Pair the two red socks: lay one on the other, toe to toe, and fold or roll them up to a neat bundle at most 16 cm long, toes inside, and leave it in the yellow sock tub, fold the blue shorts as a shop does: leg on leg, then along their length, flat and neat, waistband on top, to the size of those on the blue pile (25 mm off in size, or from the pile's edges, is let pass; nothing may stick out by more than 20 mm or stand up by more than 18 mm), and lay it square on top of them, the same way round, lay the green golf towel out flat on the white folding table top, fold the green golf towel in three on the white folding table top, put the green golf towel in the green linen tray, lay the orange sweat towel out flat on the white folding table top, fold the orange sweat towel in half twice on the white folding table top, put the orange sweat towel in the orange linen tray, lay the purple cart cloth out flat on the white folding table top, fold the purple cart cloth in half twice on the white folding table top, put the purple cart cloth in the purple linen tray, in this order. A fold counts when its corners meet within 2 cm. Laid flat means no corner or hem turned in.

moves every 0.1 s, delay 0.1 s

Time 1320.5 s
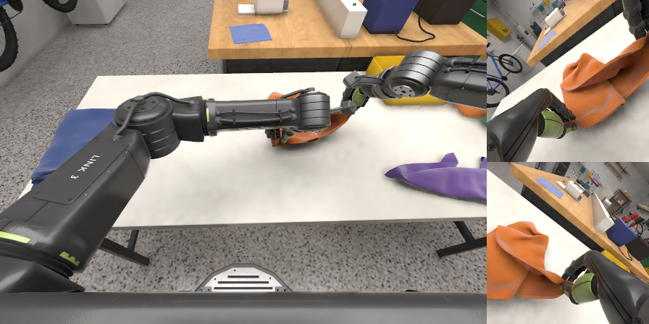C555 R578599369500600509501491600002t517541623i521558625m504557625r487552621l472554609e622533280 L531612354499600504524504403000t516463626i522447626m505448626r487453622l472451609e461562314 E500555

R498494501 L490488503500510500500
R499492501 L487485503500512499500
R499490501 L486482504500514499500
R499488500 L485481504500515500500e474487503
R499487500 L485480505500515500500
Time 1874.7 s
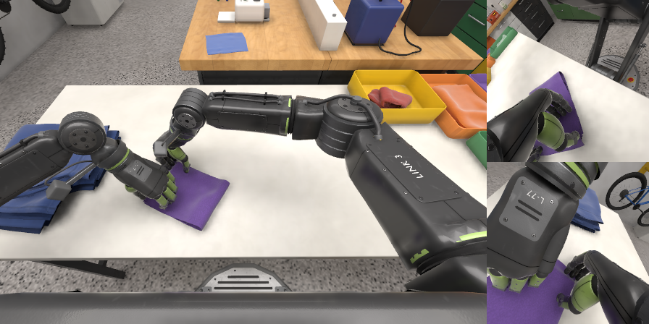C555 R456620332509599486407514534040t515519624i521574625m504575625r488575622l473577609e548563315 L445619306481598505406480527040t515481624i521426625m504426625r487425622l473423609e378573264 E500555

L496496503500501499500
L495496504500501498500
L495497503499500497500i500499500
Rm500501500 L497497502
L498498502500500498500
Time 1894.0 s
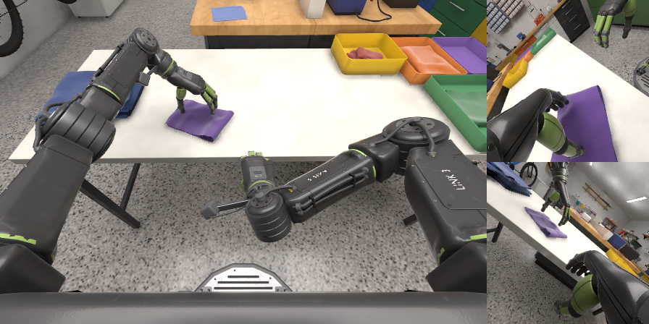C555 R504621322497593537493462592067t515506624i521588625m504588625r488589622l473589609e577573310 L465612382502600500400502500084t514503624i521404625m504403625r487403622l473404606e430565313 E500555

R489512498513502501500t500496500i500504500m500504500r500504500l499505498 L500503498
R490508497513501501500 L500503498
R491505497512501500500t500496500i500504500m500504500r500504500l500503499e485521493 L500503498
R491502496512502501500e492531485 L501504498
R491501495512502501500t500496500i500504500m500504500r500504500l500506498e498541477 L501504498
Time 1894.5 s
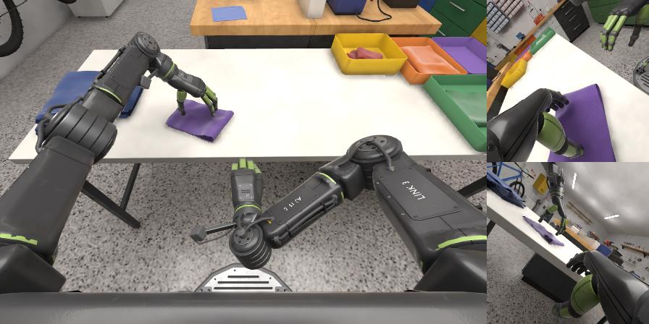C555 R499625322498581558496442581078t515501624i521593625m504593625r488594622l472594608e567585307 L465615382502600500400502500084t514503624i521404625m504403625r487403622l473404606e431566313 E500555

R493501493512502500500e500541473 L501504498
R494501492512502500500t500496500i500503500m500504500r500504500l500503498e499535474 L501504498
R494500491513501501500i500502500e496528477 L501503498
R494501490513501501500t500497500i500503500m500503500r500503500l499504498e495524479 L500504498500500501500
R495501490511501500500e495519482 L500504498
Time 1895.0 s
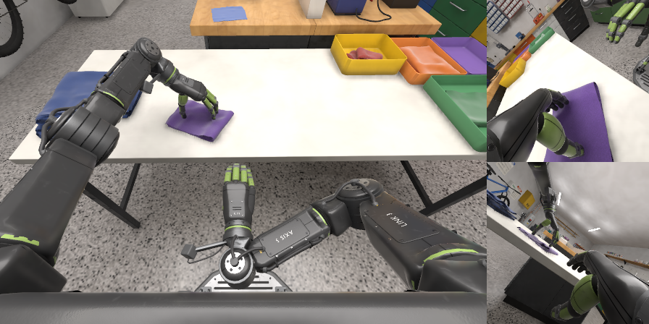C555 R495625319499567574499426567086t515496624i521597625m504598625r488598622l473595607e566601296 L465617382502600500400502500084t514503624i521404625m504403625r487403622l473404606e431567313 E500555

R497500491509501500500e496514485 L501503499
R498500493507501500500e498510489 L501502499
R499500495504500501500e499507492 L501500499
R500500498502500500500e501504496
R501499499
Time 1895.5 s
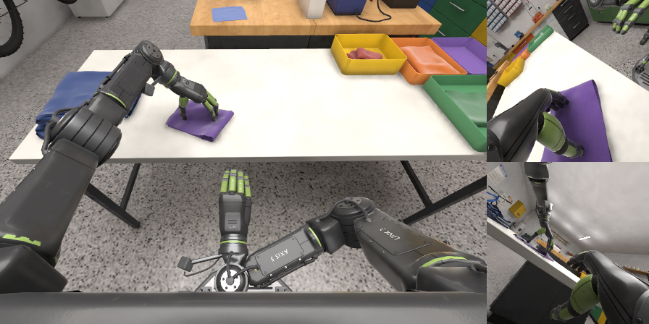C555 R493625316500557582500418557089t514495624i521599625m504599625r487599622l472597606e564609288 L465619382501600500400501500084t514503624i521404625m504403625r487403622l473404606e432568313 E500555

hold
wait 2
L500500498
hold
L501501499
L501501499
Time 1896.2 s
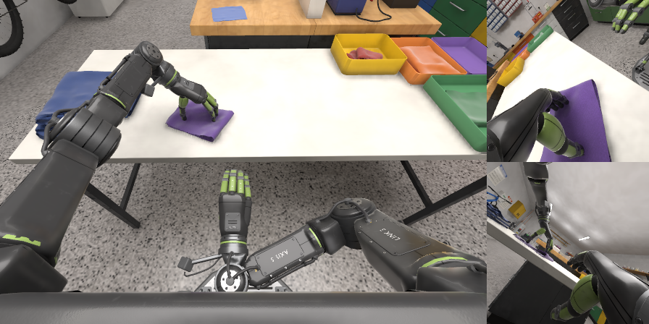C555 R493625316501557582500418557089t514495624i521599625m504599625r487599622l472597606e564609288 L465620382501600500400501500084t514503624i521404625m504403625r487403622l473404606e431568313 E500555

hold
L500500498
L501501498
L501501499t501500500
L501501499
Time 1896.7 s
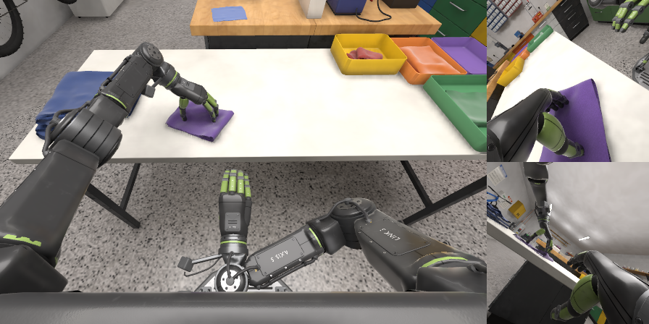C555 R493625316501557582500418557089t514495624i521599625m504599625r487599622l472597606e564609288 L465620382501600500400501500084t514503624i521404625m504403625r487403622l473404606e432568313 E500555

Lt501500500
Lm501499500
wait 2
L500501498500499501500
L501501498500497501500
L501501498500494500500m500499501
L502501499500492500500
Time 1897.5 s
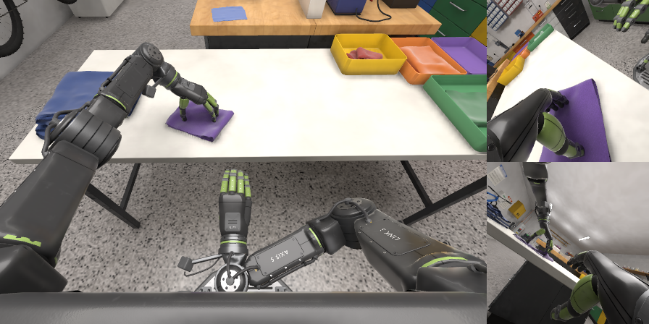C555 R493625316501557582500418557089t514495624i521599625m504599625r487599622l472597606e564609288 L465620382500600500400500498085t515503624i521404625m505403625r487403622l473404606e431569312 E500555

L502501499500491500500
L503501498500490500500
L502501498500489500500m499499500
L503501498500489501500
L503501498500489501500m498500500
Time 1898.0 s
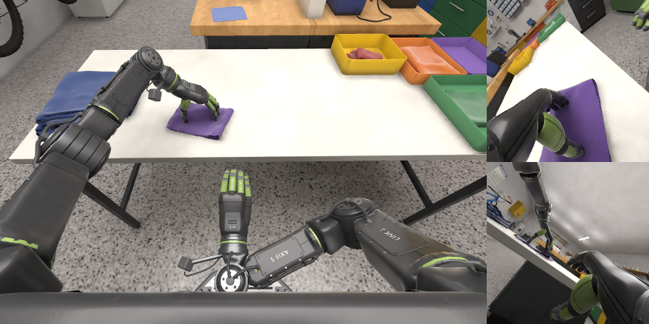C555 R493625316501557582500418557089t514495624i521599625m504599625r487599622l472597606e564609288 L466620382501600500402501481085t515503624i521404625m505403626r487403622l473404606e424574309 E500555

L503501499500489500500
L503501499500489500500
L503501498500489500500
L503501498500489500500
L504501498500489500500
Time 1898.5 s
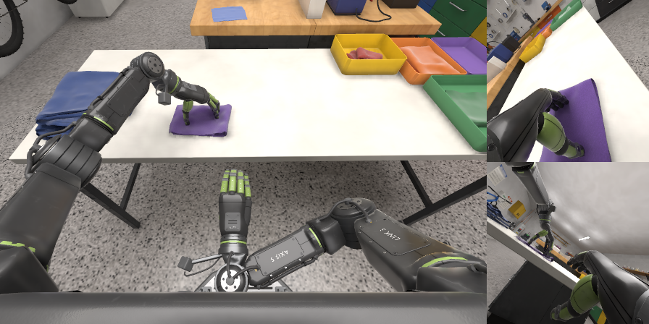C555 R493625316501557582500418557089t514495624i521599625m504599625r487599622l472597606e564609288 L467620382501600501407501462085t515504624i521404625m503403625r487403622l473404606e419578305 E500555

L504501498500489501500t501499501
L504501498500489501500
L504501498500489500500
L504501497499489500500m500499500
L504501498499489500500t501498500i500502500m501501500r500506500l500504502
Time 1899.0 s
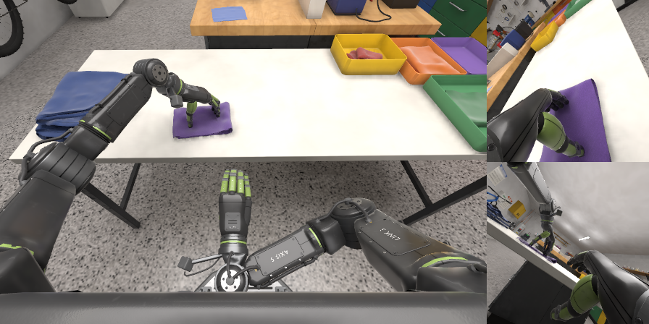C555 R493625316501557582500418557089t514495624i521599625m504599625r487599622l472597606e564609288 L469620381501600501417501444085t514504625i521404625m503403625r487403622l473404606e416580303 E500555

L504502498500489500500t501493501i500504501m501502500
L505501497500489500500t501491501i500505501
L505501497500489500500t501493501m500502500r500502500
L505502497500489500500t501497500i500501500
L505502497500489500500t502500500r500501500
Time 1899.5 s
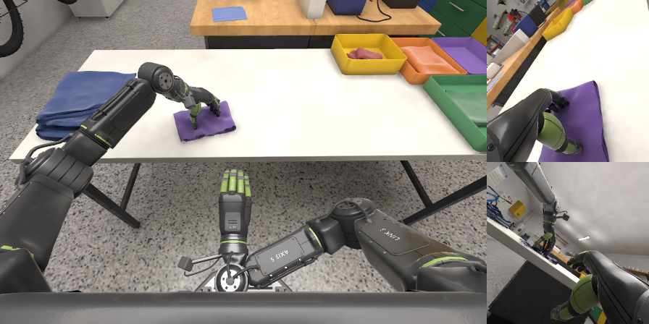C555 R493625316501557582500418557089t514495624i521599625m504599625r487599622l472597606e564609288 L471620381501600501430501429077t513498625i521408626m504405625r487409622l473408608e414582301 E500555

L505501497500489500500t502501500i500499499l499500500
L506501496500488500500t502501500r500502500
L506501496500489500500t502502500
L506501496500489500500
L506501496500489500500l500499500
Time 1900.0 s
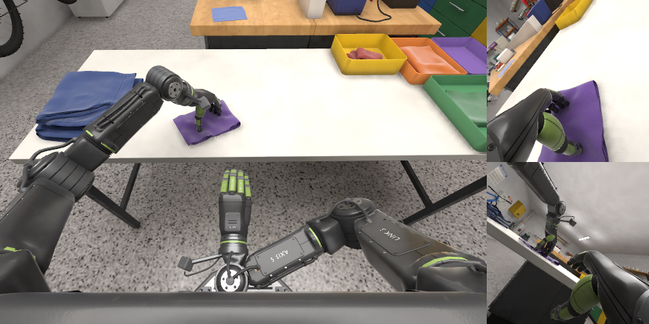C555 R493625316501557582500418557089t514495624i521599625m504599625r487599622l472597606e564609288 L473620380500600501446501416079t513500625i521407625m504406625r487411622l473410609e414584300 E500555

L507501496500489500500
L507501496500489500500
L507501496500489500500i500499500
L506502496500489500500t502500500
L506502495500489500500
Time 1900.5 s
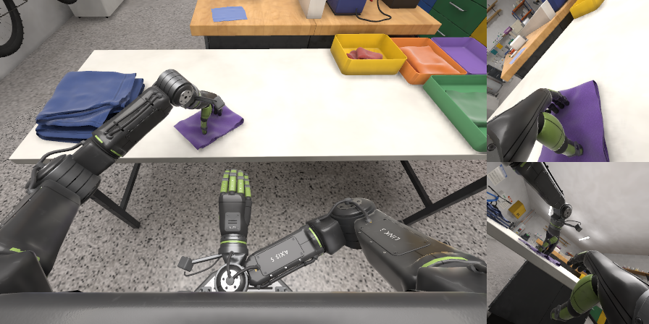C555 R493625316501557582500418557089t514495624i521599625m504599625r487599622l472597606e564609288 L476620378500600501464501407080t513502625i521407625m504406625r487411622l473409609e417586300 E500555

L506501495500489500500
L507501495500490500500
L507502496500490500500
L507501495500489500500
L507501494500489500500
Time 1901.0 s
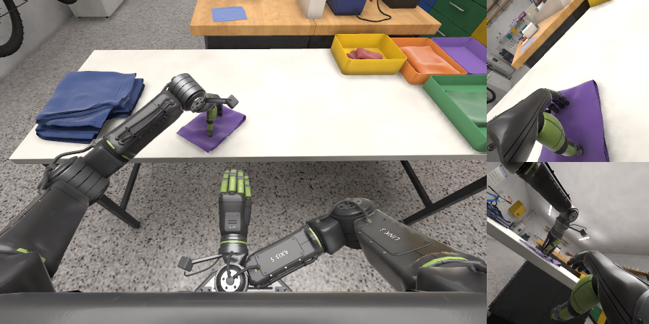C555 R493625316501557582500418557089t514495624i521599625m504599625r487599622l472597606e564609288 L479620377500600501483501401081t513502625i521406625m504406625r487411622l473409609e420588300 E500555

L506502495500489500500
L506502495500489500500
L507501494500489500500
L507502494500489501500
L507502494500489501500
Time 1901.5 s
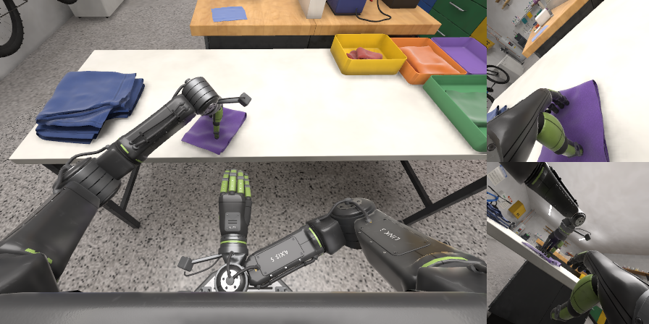C555 R493625316501557582500418557089t514495624i521599625m504599625r487599622l472597606e564609288 L482620375500600502504502400081t513502625i521406625m504405625r487411622l473409609e425590301 E500555

L506501494500489500500
L506501494500489500500
L506502494500489500500
L507502493500489500500
L507501493500490500500
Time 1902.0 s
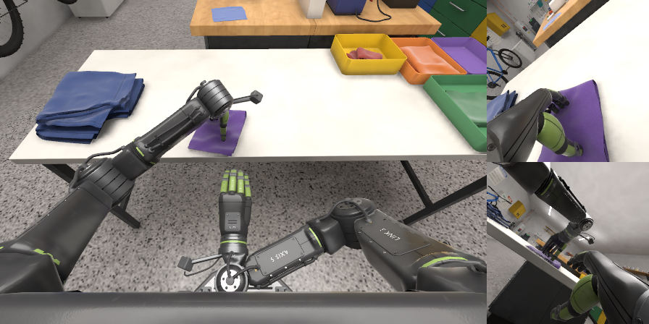C555 R493625316501557582500418557089t514495624i521599625m504599625r487599622l472597606e564609288 L485620372499600501524502403081t513502625i521406625m504405625r487411622l473409609e431591302 E500555

L506501494500491500500
L504502496500493500500
L503501496500495500500
L502501497500497501500
hold
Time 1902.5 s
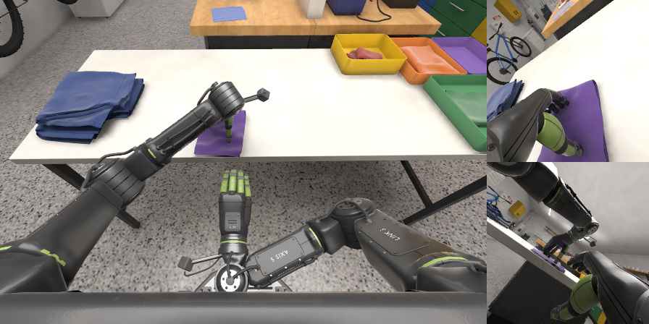C555 R493625316501557582500418557089t514495624i521599625m504599625r487599622l472597606e564609288 L487620370500600501538501407081t513501625i521406625m504405625r487411622l473409609e436592303 E500555

hold
L501501498
L502501496
L502501494
L501501493500499500500
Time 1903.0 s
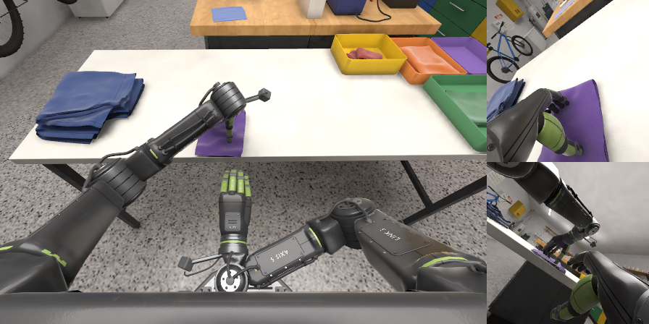C555 R493625316501557582500418557089t514495624i521599625m504599625r487599622l472597606e564609288 L487620370499600501539502408080t513501625i521406625m504405625r487411622l473409609e437592303 E500555

L501501492
L501501491
L501501490
L501501490
L500501491
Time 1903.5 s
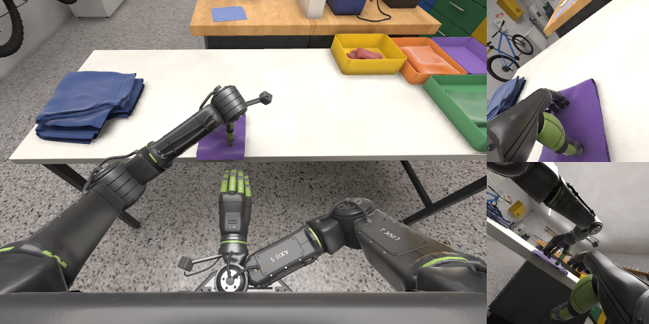C555 R493625316501557582500418557089t514495624i521599625m504599625r487599622l472597606e564609288 L488620366499600501540501408080t515501625i521406625m504405625r487411622l473409609e436594301 E500555

L501501491
L501501491500499500500
L501501490
L500501491
L500501492
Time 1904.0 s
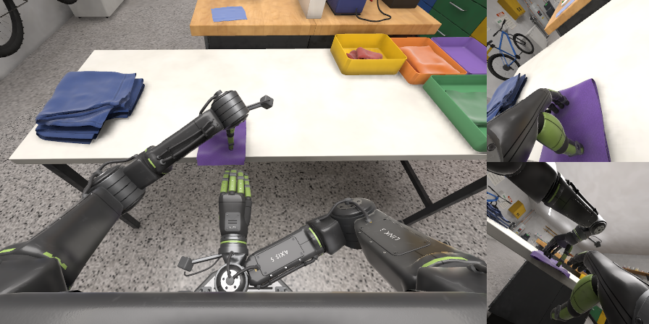C555 R493625316501557582500418557089t514495624i521599625m504599625r487599622l472597606e564609288 L488620362500600501541501409080t515501625i521406625m504405625r487411622l473409609e436595300 E500555

L500501493
L500501495
L500501496
hold
hold
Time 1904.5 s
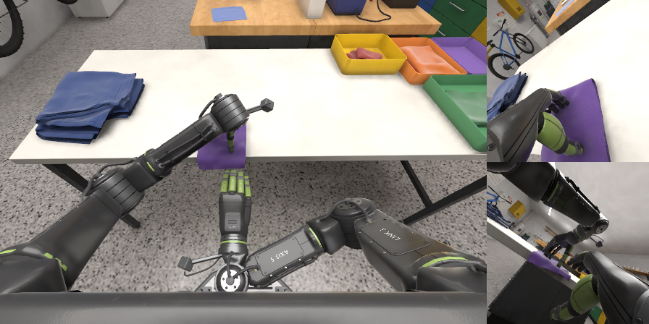C555 R493625316501557582500418557089t514495624i521599625m504599625r487599622l472597606e564609288 L488620359500600501541501409080t515501625i521406625m504405625r487411622l473409609e435596299 E500555

L500501499
hold
L500498499
L500496499
L500494499
L500492499
L499492498i500499500r500494500l500495498
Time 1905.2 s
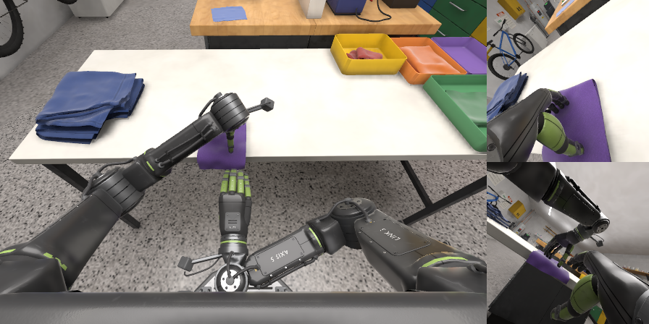C555 R493625316501557582500418557089t514495624i521599625m504599625r487599622l472597606e564609288 L488619359499600501540501409080t515501625i521406625m504406625r487411622l473409609e435596300 E500555

L496493496499501500500
L492494495497502499500t500497500i500504500m500504500r500499500l500499500
L490494494496503498500
L488495492496504498500t500491500i500505500m500505500r500505500l500504501
L487496491496505498500i500505500m500505500r500505500l500505501
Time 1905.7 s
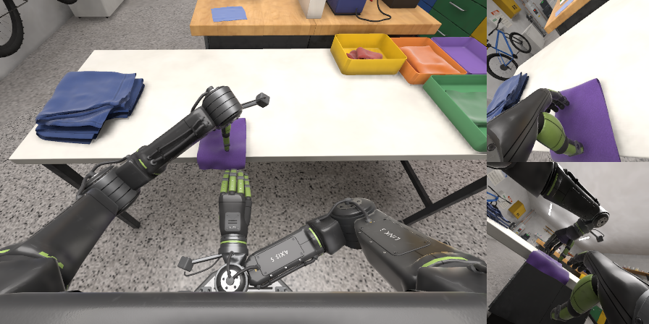C555 R493625316500557582500418557089t514495624i521599625m504599625r487599622l472597606e564609288 L485616357501600497538497407075t515499625i521409625m504409625r487408622l473407608e432595300 E500555

L488498492495505499500t500491499i500510500m500511500r500511500l499505501
L488500492494505499500t500492499i500505500m500505500r500505500l499503500
L489501492495506498500t500491500i500511500m500511500r500512500l499507499
L490502493496506498500t500496500i500505500m500505500r500505500
L493504495497505499500t500497500i500505500m500505500r500505500
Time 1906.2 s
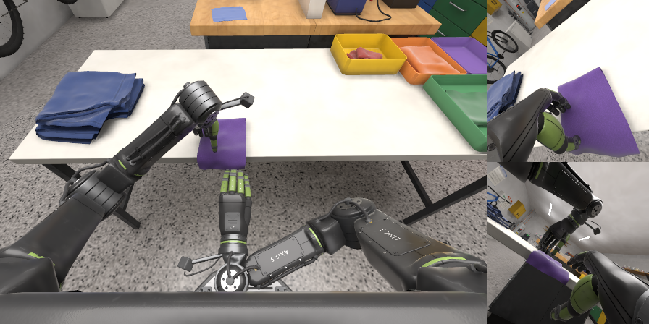C555 R493625316500557582500418557089t514495624i521599625m504599625r487599622l472597606e564609288 L478615353503599488528488405053t515487624i521418625m504418625r487418622l473418611e425596297 E500555

L497505497t500497500i500503500m500503500r500503500l499499499
L499505499t500496500l500501500
L500505500i500503500r500506500l500506500
L501503500i500501500r500501500l500502500
hold
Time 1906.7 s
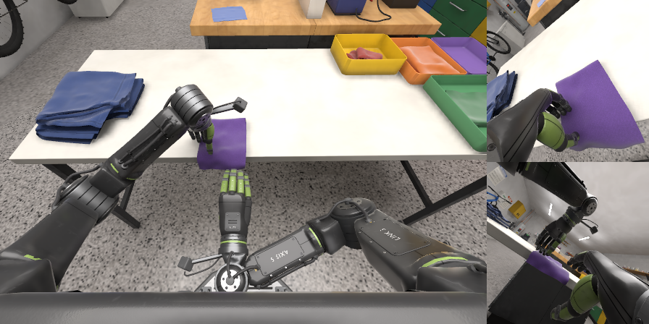C555 R493625316501557582500418557089t514495624i521599625m504599625r487599622l472597606e564609288 L476619352504599485524485404041t515481624i521426625m505425625r487427622l473425609e422597295 E500555

hold
hold
L501498500
L501498501
L500498502
hold
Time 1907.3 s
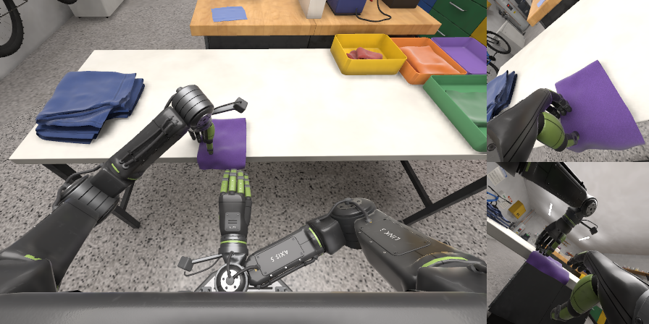C555 R493625316501557582500418557089t514495624i521599625m504599625r487599622l472597606e564609288 L476619352504599485524485404040t515481624i521426625m505425625r487425622l473423609e423597295 E500555

L501499501
L501499502
hold
L500499501
L500499501
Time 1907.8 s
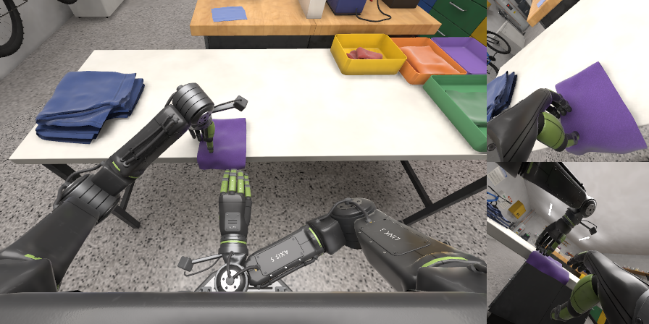C555 R493625316501557582500418557089t514495624i521599625m504599625r487599622l472597606e564609288 L476619353504599485524485404040t515481624i521426625m505425625r487425622l473423609e423596295 E500555

L501499502
L501499502
L501499501
hold
hold
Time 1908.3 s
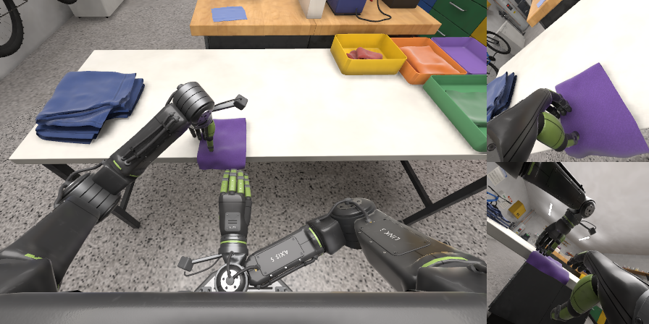C555 R493625316501557582500418557089t514495624i521599625m504599625r487599622l472597606e564609288 L477619355504599485524485404040t515481624i521426625m505425625r487425622l473423609e423596296 E500555

L500499500
L500500501
L501500502
L501499502
L501499501
L501499501
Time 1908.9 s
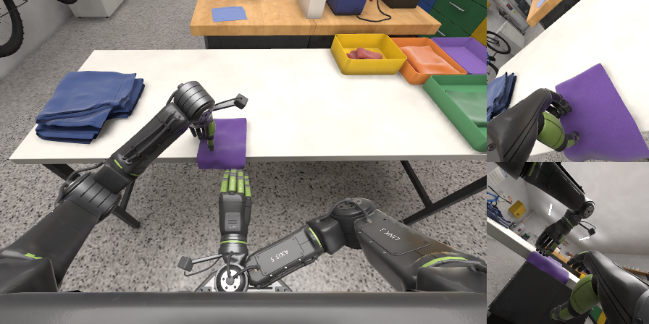C555 R493625316501557582500418557089t514495624i521599625m504599625r487599622l472597606e564609288 L477619356504599485524485404040t515481624i521426625m504426625r487425622l473423609e424596296 E500555

hold
L501499501
Li500499500
L500499501
L500499501
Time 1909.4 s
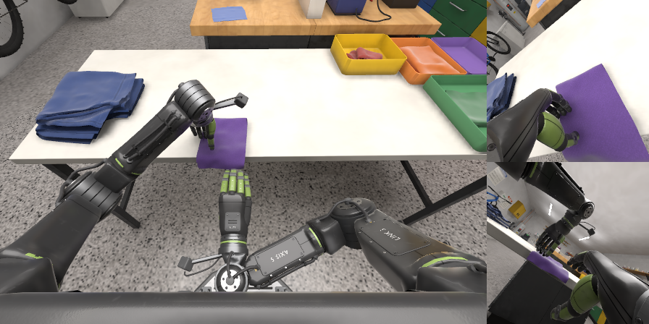C555 R493625316501557582500418557089t514495624i521599625m504599625r487599622l472597606e564609288 L477619356504599485524485404040t515481624i521426625m504426625r487425622l473423609e424596297 E500555

L501499501
L501499501i499499500
hold
L500499500
Li500499500
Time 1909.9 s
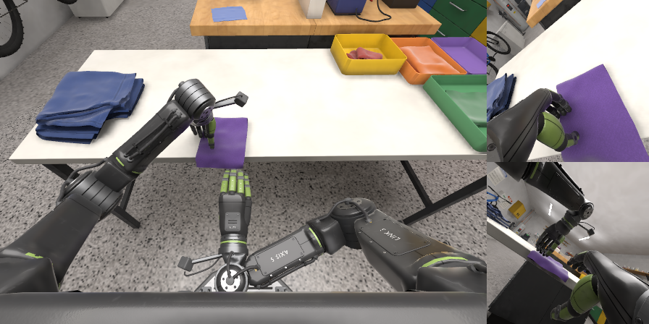C555 R493625316501557582500418557089t514495624i521599625m504599625r487599622l472597606e564609288 L477619357504599485524485404040t515481624i520426625m504426625r487425622l473423609e424595297 E500555

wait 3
Li501499500
L500500499
hold
hold
R500499500t501501500i500499500m500499500l500502499 L500499499499500500500m499500500
R497499501r500499500 L501497500
R494499502501500501500t500503500i500497500m500497500r500497500l499500500e497505495 L501496500
R490499503t500506501m500499500l499500500e497508490 L500494500
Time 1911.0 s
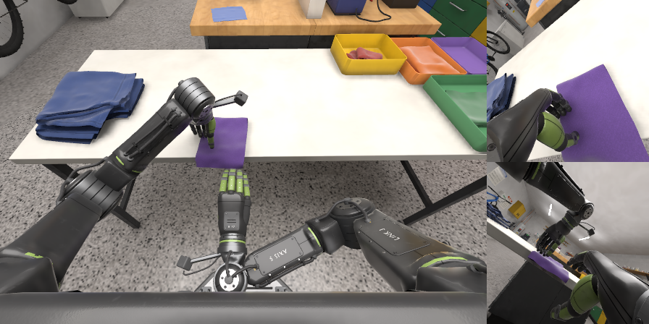C555 R492625317500557582500418557088t515496624i521598625m504598625r487599622l473596606e564609288 L477618358504599485524484404040t515481624i521425625m504426625r487425622l473423609e425595297 E500555

R488499504t500504500i500496500m500496500r500497500l500499501e495509488 L500493500t500499500
R486498506501499500500t500505501i500499500m500499500r500497500e493509488 L500493500500501500500t499500500i500501500
R485499507t500509501i500496501m500497500r500496500l500499500e492509488 L500494501500502500500t500499500i499500500r500501500l500501500
R485499507501500500500t500502500i500499500m500499500e490508489 L499494504499507500500t500495499i500502500m500501500
R485498507t500506500i500496500m500498500r500496500l500498501e489508489 L499495506498512500500t500497500i500504500m500503500r500503500l500503500
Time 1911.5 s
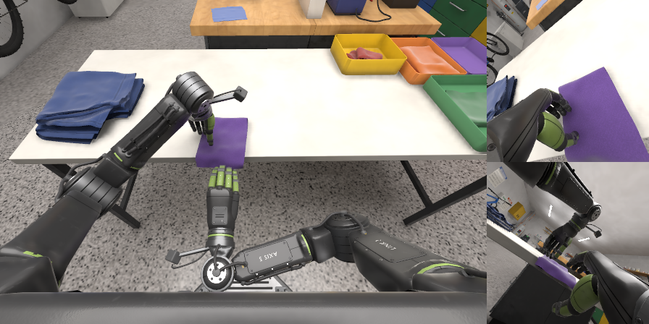C555 R485625320500556583500417556075t515504625i521594626m504595625r488594622l473594607e561614282 L476616358503599484521484404040t515480624i521425625m504426625r487426622l473424609e425594298 E500555

R484499507501500501500t500498499i500498499m500496500e489508488 L498496507496515500500t500496500i500502500m500501500
R486499508t500500499i500497500m500495500r500497500l500498501e489506489 L498496508496517499500t500499500i500504500m500503500r500503500l500503500
R488499509501499500500i500501500m500499500l500498501e490502495 L499497507497517499500t500497500i500501500m500501500
R490499510t500507500i500497500m500499500r500497500l500497501 L499499506497516500500t500499500i500503500m500504500r500502500l500503500
R491498512502500500500t500503500i500499500m500499500 L499499506497515501500t500497500i500501500m500501500l500502500
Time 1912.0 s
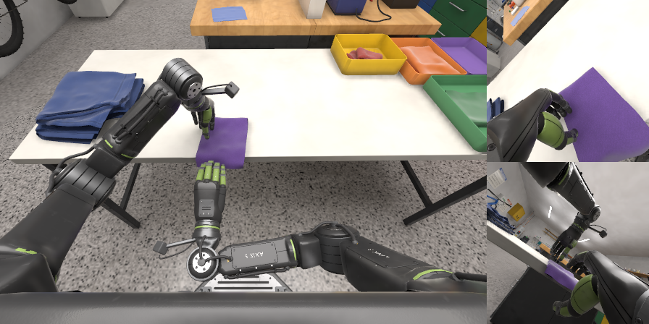C555 R477625325500555584500416555071t515505624i521591626m504591625r488590622l472592608e555617277 L475615362498597477492477403031t515475624i521429625m504429625r487429622l473427609e423590300 E500555

R492498514t500508500i500495500m500497500r500497500l500497501 L499500505498516500500t500499500i500503500m500503500r500502500l500502500
R493497515t500501500i500499500m500499500 L500502504498515500500t500497500i500501500m500501500
R494497516t500506500i500497500m500498500 L499502504498513501500t500499500i500502500m500502500l500501500
R497498516501500500500t500497500m500497500l500501500 L501503502499509501500t500496500r500501500
R499498516 L501504500499505500500t500501500i500499500m501500500
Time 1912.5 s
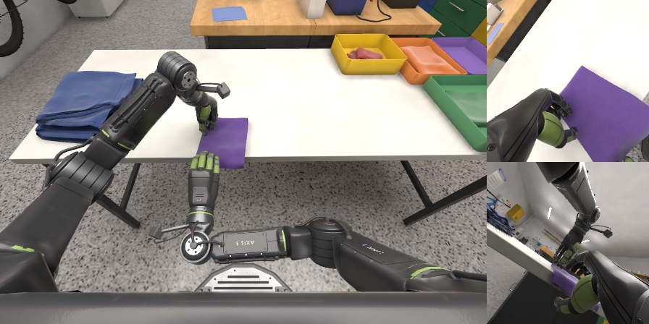C555 R473624335500553585500415553060t515513624i521586626m504588625r488587622l472589609e550615280 L474616365490596474466472410025t515473624i521432625m504432625r487432622l473430609e423586302 E500555

R500498514 L501505499i500501500m500501500
R500499512m500499500 L500504499
R501499509e500496507 L500503499i500501500
R501498506 L501502499
R501499502
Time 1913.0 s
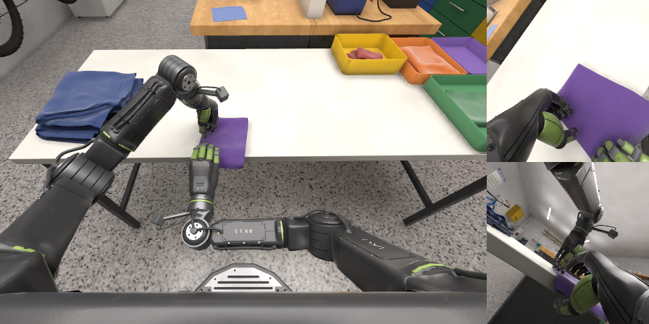C555 R472624341500553585500415553062t515509624i521586626m504586626r488587622l472589609e549613282 L474618365490596474464472411026t515474624i521433625m504433625r487432622l473430609e423587302 E500555

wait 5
L501500499
hold
Li500499501
L500500499
hold
hold
R500498501t500501500r500498500l500498500
R500498503r500497500l500496500 Li500498500
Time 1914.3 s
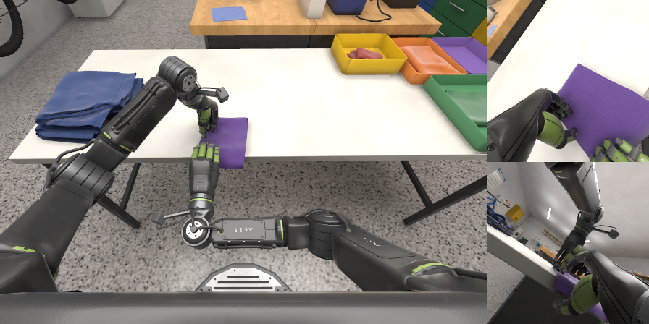C555 R472624341500553585500415553062t515509624i521586626m504586626r488586622l473588610e549612283 L474619365490596474464472411025t515474624i521434626m504433625r487432622l473430609e423587302 E500555

R500497503t500506500i500498500m500498500l500497500
R500496503t500504500i500496500m500495500r500496500l499501499
R500496502i500496500l499503498
R500496500t500504500m500498500r500495500l499499498 Li500498500
R500495498t500502500i500496500m500497500r500498500l499504498
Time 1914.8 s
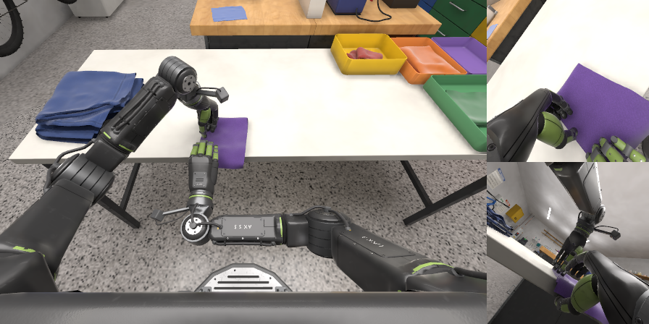C555 R472623343500553585500415553054t515513624i521582626m504581626r488582622l473582611e549612284 L474619365490596474464472411026t515474624i521433625m504433625r487432622l473430609e423587302 E500555

R501494497t500504500i500498500r500495500l499496498
R501494496t500502500i500496500m500496500r500498500l500501499
R501495497t500505500m500499500r500495500l500494500 Li500498501
R501495497t500502500i500496500m500496500r500498500l500497500 Lm501499500
R501494496t500504500m500498500r500495500l500494500
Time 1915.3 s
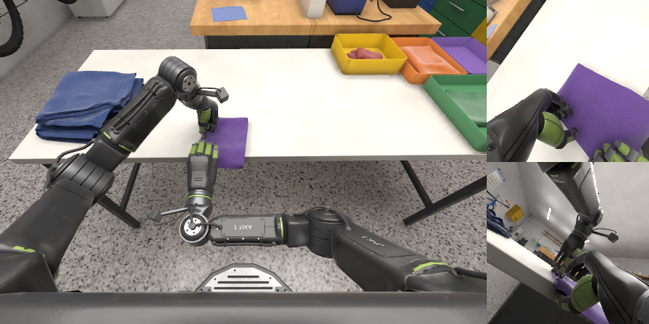C555 R472620342500553585500415553045t515518624i521578626m504578626r488576622l472579609e549612284 L474619365490596474464472411026t515474624i521433625m504433625r487432622l473430609e422587302 E500555

R501493496i500496500m500495500r500498500l500497500
R501493497t500504499m500499499r500496500l500496500 Li500497500
R501494499t500502500i500496500m500496500r500499500l500498500 Lm499500500
R500494500t500504500m500499500r500496500l500495500
R500494500t499502501i500497500m500496501r500499500l500499500 Li501497501
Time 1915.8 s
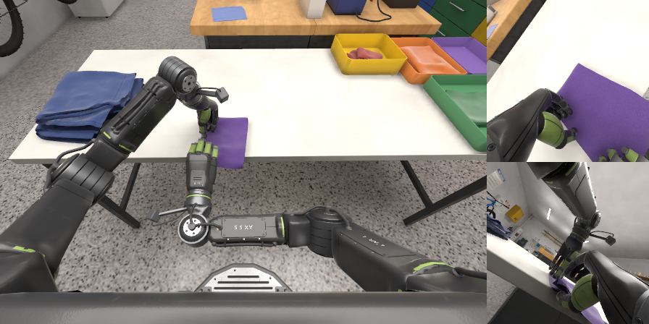C555 R472617341500553585500415553036t516522624i521573626m504573625r488572622l472574609e549612284 L474619365490596474464472411026t515474624i521433625m504433625r487432622l473430609e422587302 E500555

R501495499t500504500i500497500m500499500r500495500l500496500
R501496500t500501500m500497500r500500499l501500500
R501497500
Rl500501500
Rr500501500
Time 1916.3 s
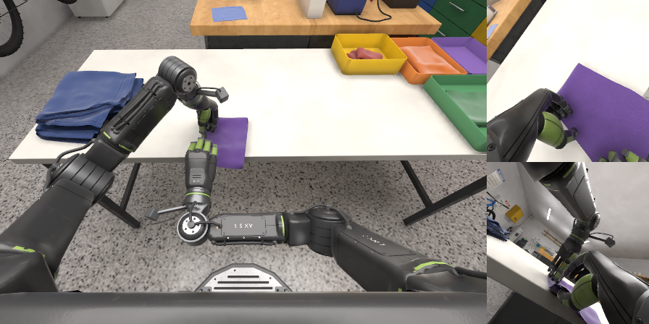C555 R472616341500553585500415553030t515525624i521569626m504570626r488570621l473571609e549611285 L474619365490596474464472411026t515474624i522433625m504433625r487432622l473430609e423587302 E500555

Li500497501
hold
Li499497501
R501499499
R500499498
R500498497
R500498496 Li500497500
R500498495
R501497495
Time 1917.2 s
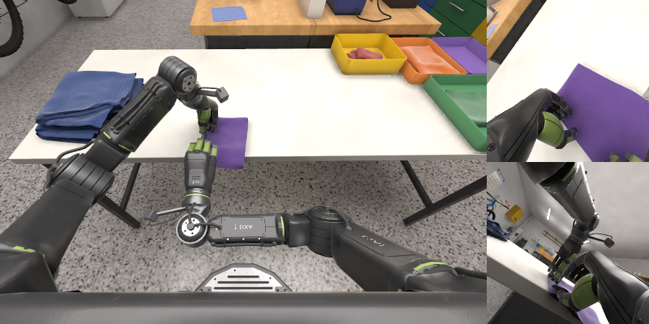C555 R472615340500553585500415553030t515525624i521569626m504570625r488570621l472571609e549612284 L474619365490596474464472411026t515474624i521433625m504433625r487432622l473430609e422587302 E500555

R501497496
R501497496
Li501497501
R501498498
hold
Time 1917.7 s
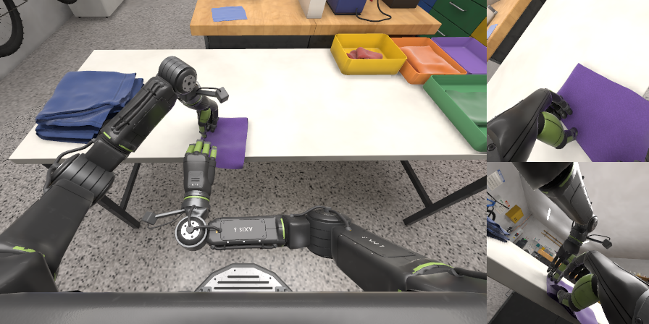C555 R472614338500553585500415553030t515525624i521569626m504570625r488570621l472571609e549612284 L474619365490596474464472411026t515474624i521433625m504433625r487432622l473430609e422587302 E500555

L501500499
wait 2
R500498500
R500497501
R500496502
R500496503e499496505 Li500497500
R500497504499500500500
R500499505
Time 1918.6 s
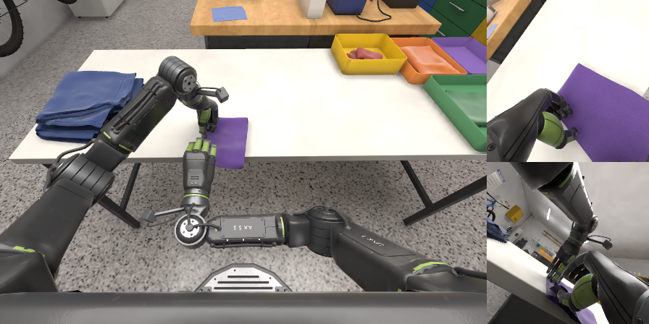C555 R471613339500553585500415553030t515525624i521569626m504570625r488570621l472571609e548611285 L474619365490596474464472411026t515474624i521433625m504433625r487432622l473430609e423587302 E500555

R500499506498500500500
R501498506498500501500
R501498506498500501500 Li499497501m501500500
R501499505498500500500
R501500505
